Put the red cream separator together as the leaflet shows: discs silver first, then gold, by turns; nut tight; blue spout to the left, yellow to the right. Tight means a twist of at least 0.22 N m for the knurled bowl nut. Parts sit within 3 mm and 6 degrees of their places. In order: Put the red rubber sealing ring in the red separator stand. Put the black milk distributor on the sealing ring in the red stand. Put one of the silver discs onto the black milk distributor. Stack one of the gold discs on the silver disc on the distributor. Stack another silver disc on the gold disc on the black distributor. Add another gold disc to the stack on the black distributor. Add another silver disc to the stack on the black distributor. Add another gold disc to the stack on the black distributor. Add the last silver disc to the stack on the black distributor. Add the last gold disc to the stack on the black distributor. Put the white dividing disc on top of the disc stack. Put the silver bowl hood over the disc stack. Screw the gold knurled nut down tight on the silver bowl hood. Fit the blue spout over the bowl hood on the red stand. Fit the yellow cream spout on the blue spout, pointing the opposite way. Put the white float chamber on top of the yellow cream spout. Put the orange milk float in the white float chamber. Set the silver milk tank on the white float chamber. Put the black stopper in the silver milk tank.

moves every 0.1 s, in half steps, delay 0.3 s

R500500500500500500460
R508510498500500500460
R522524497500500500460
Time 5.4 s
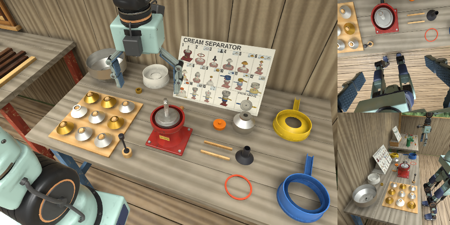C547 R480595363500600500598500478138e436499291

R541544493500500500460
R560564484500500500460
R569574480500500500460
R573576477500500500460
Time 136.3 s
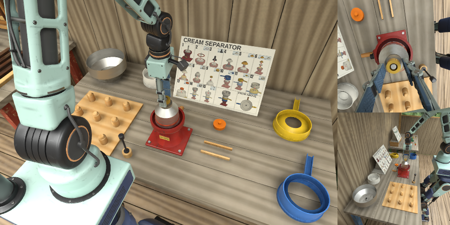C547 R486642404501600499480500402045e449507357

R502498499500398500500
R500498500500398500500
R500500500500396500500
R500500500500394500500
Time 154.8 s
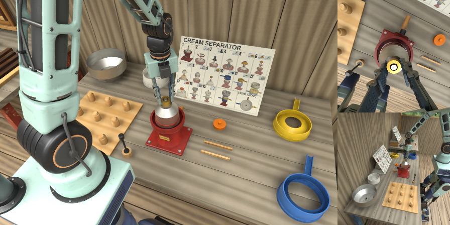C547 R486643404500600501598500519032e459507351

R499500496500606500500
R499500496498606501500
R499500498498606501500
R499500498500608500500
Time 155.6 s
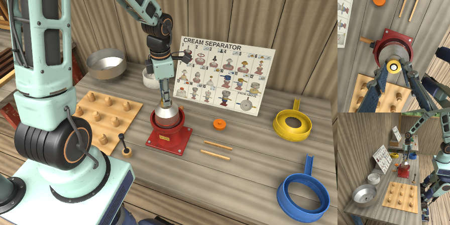C547 R487643404501600500512500401032e451508357

hold
hold
hold
hold
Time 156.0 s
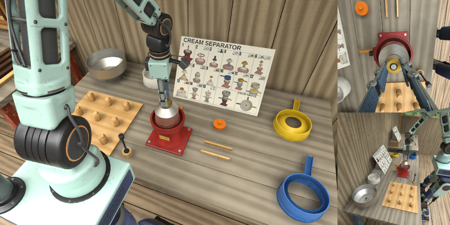C547 R486643404500600500490500401032e449508358

R502500499500518500500
R501500497500540500500
R499500498500552500500
R500500500500488500500
hold
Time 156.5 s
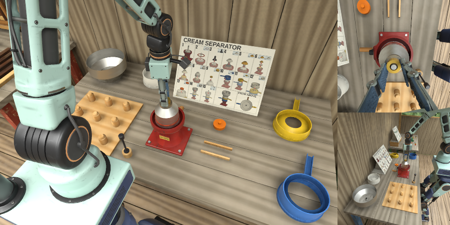C547 R486643404500600500486500401032e449508358

hold
hold
hold
R500500500500500500515
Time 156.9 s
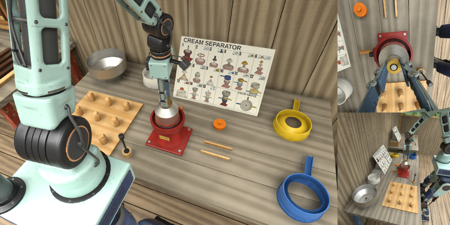C547 R487643404500600500482500402033e449508358

R500500500500500500513
hold
hold
R500494500
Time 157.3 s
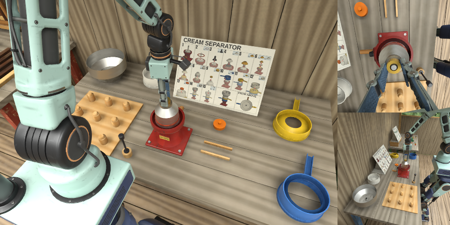C547 R487643404500600500482500402034e449508358

R498476501
R498458501
R500454500
R500460500
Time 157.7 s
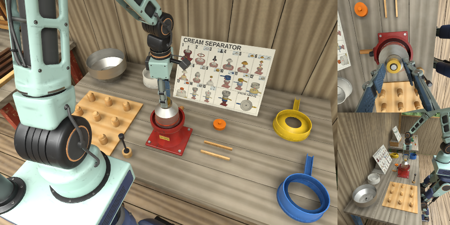C547 R487642404500600500482500402045e449508358

R500478500
hold
hold
hold
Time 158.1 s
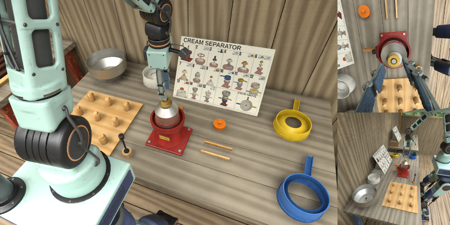C547 R486633404500600500482500402045e447505352

B501495500
B503487500
B505478500
B506473500
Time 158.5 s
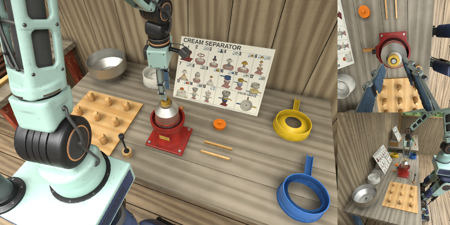C547 R486633404500600500482500402045e447505351

B507471500
B507471500
B506475500
B504481500
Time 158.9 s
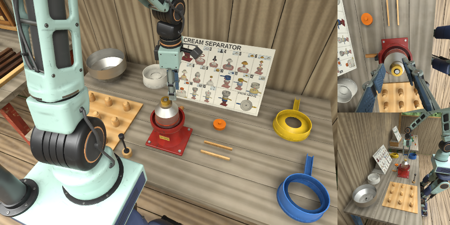C547 R496633402500600500482500402045e455505350

B502489500
hold
B500500500
B500499500
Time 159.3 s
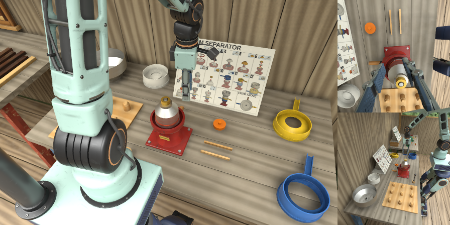C547 R507633401500600500482500402045e467505348

B501498500
B501497500
B501495500
B501494500
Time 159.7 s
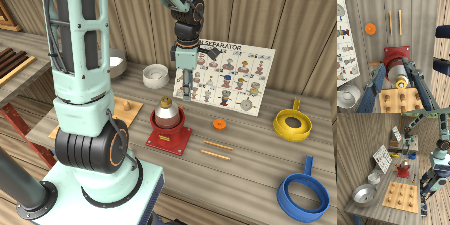C547 R507633401500600500482500402045e468505348

B501494500
B502494500
B502493500
B502492500
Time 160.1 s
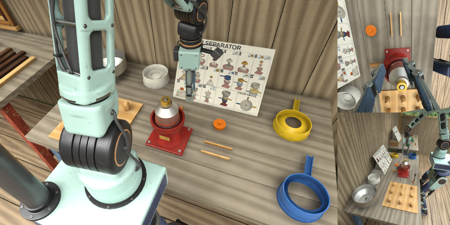C547 R510633400500600500482500402045e469505348

B502491500
B502491500
B502491500
B502490500
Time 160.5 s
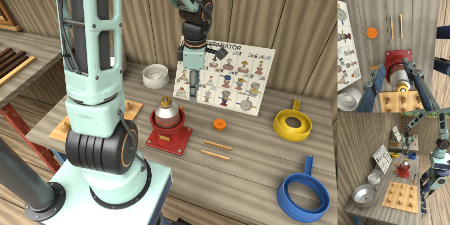C547 R513633400500600500482500402045e473505347

B502490499
B502490499
B502490500
B502490501
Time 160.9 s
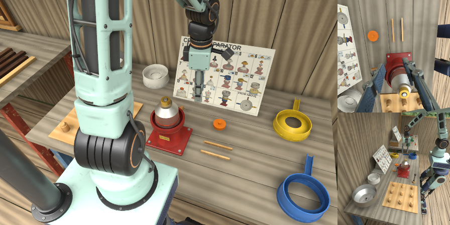C547 R517633399500600500482500402045e477505347

B503490500
B503489500
B502490500
B502490500
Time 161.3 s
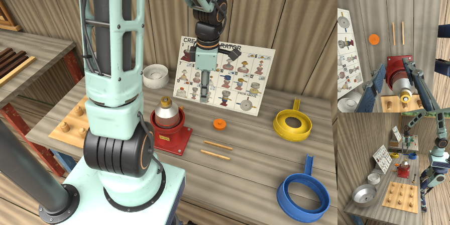C547 R522633398500600500482500402045e481505346

B502491500
B502491500
B502491500
B502492500
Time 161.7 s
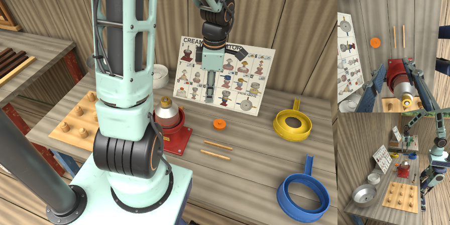C547 R526633398500600500482500402045e486505345

B502493500
B501494500
B501494500
B501495500
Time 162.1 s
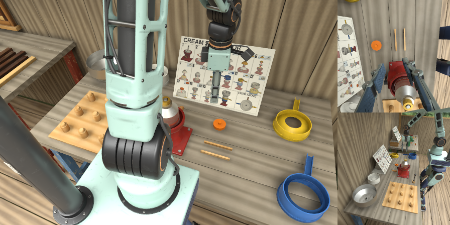C547 R530633397500600500482500402045e490505345

B501495500
B501496500
hold
B501499500
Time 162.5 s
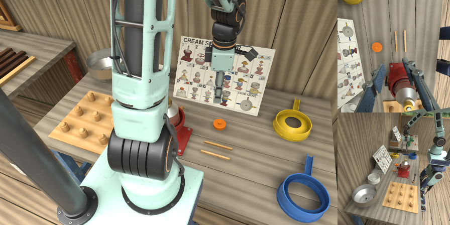C547 R532633397500600500482500402045e492505344

hold
hold
hold
hold
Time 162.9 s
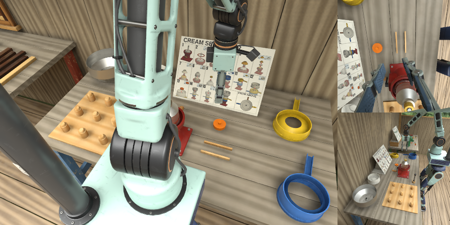C547 R533633397500600500482500402045e494505344

hold
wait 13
R510506494500494500503
R524512484500488500500
R543522472500482500497
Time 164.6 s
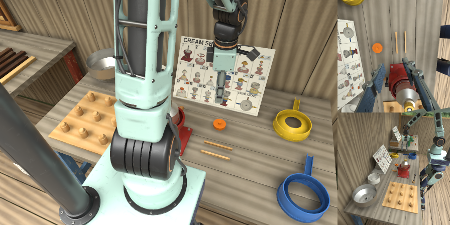C547 R533633397500600500482500402045e494505344

R557530464500474500500
R565536459500468500500
R569536457500466500500
R572538459500464500500
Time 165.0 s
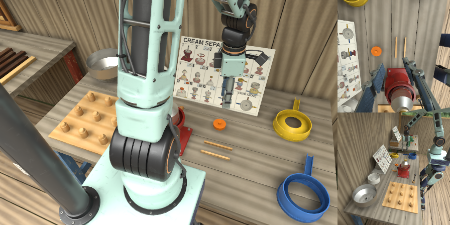C547 R540636392500600500493500400045e496505345

R574542458499464498500
R577542456499464498500
R580544453502464499500
R580544451502464499500
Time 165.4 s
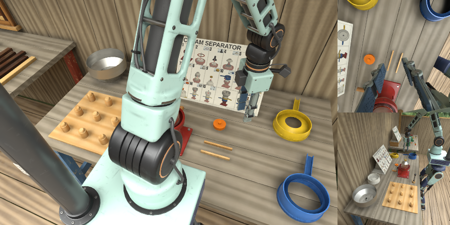C547 R556645383499600500519500402044e507509348

R576546453499464498500
R576546453499464498500
R578546452500464500500
R576542453502464499500
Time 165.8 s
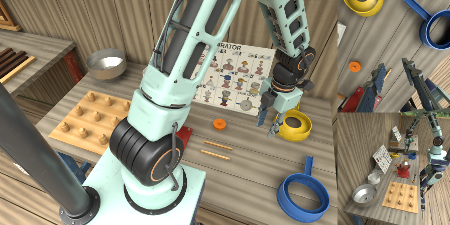C547 R573655373499600500545500411044e522515348

R570540455501464497500
R568540456501466497500
R571542457499466498500
R569542462499468498500
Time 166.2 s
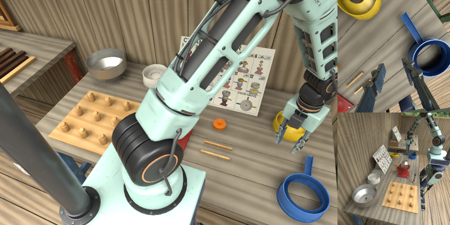C547 R590665362499600500568501427044e538524344

R559536470502472499500
R542524477502478499500
R528514483499486498500
R512506493
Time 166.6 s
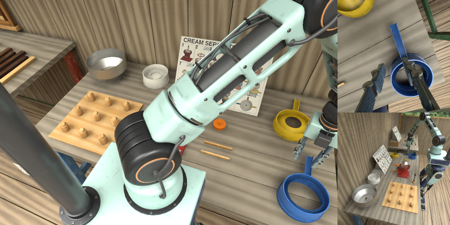C547 R605674354499600500584501446044e551534338

hold
hold
hold
R503516503502502499500
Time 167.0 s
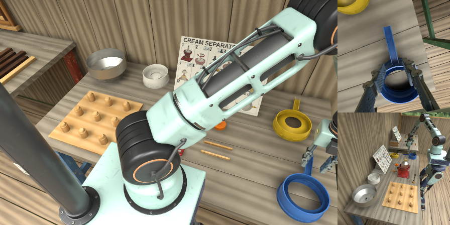C547 R610677351499600500589500454044e556540335

R504534505502504499500
R503550501500504500500
R500556500
R500546500
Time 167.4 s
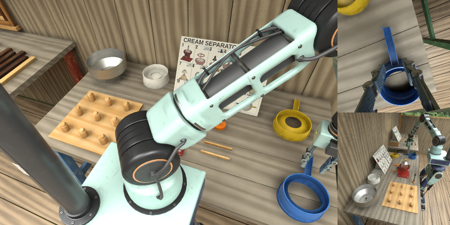C547 R610679351500600501588500453044e556540335

R499530503
R501516502
R500508500
R499504498
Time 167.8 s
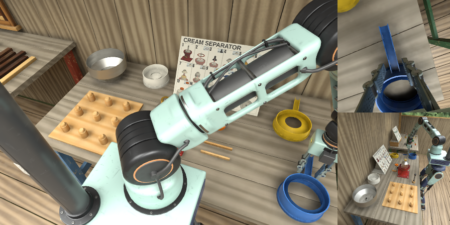C547 R610690351500600500588500452044e560548336

hold
R500500500
R500500500500502500465
hold
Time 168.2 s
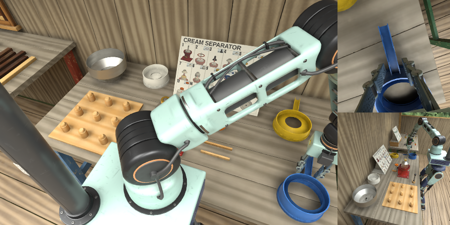C547 R610691351500600500588500452044e561550337

R500500500
hold
hold
hold
hold
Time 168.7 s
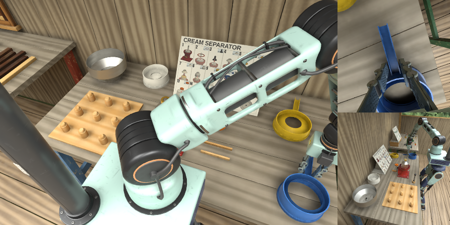C547 R610691351500600500587500451024e561550337

hold
R496480501500498500500
R489458504500496500500
R468442513500490500500
R445438524500482500500
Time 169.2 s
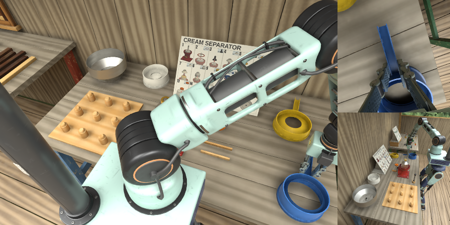C547 R610691351500600500587500451021e561550337

R428440531498474501500
R418450533498470501500
R411458535499470503500
R410462538499470503500
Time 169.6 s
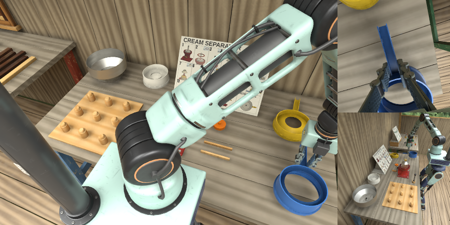C547 R602678355501600501592499461021e554538337

R410462540499470503500
R411460542499470503500
R412458539499470503500
R410456540499470503500
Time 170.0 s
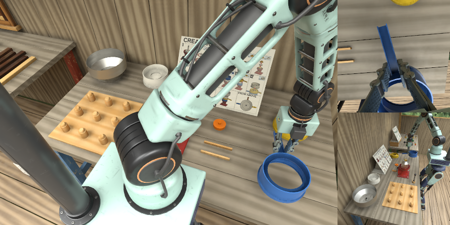C547 R582669363501600501599499483021e542526339

R410454540500470500500
R410454540500470500500
R408454539499468503500
R406458540499468503500
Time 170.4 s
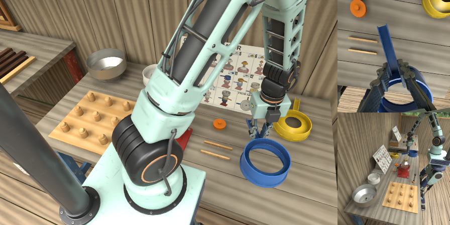C547 R562660372501600501600499506021e529516341

R405460538499470503500
R407460537499470503500
R412458539501470502500
R414458538501470502500
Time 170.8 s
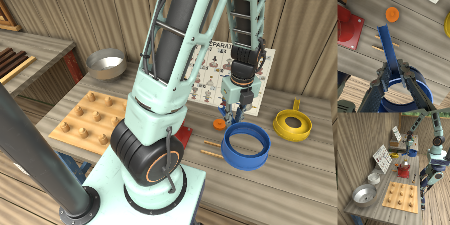C547 R542650381501600501595499530021e515508339

R414460538498470501500
R412462539498470501500
R410462540501470502500
R410462540501470502500
